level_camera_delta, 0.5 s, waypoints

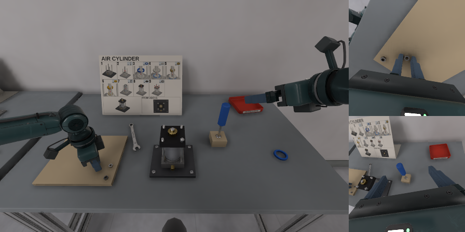R 257 215 368, -28 57 77, 94 0 34, 110. L -273 466 318, 0 100 0, -49 0 87, 21. Base. Head 0 38. Camera 495, 0 62 79, 100 0 0

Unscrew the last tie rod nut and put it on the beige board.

R500500500 L547438501500561500500 B500500500 E501499
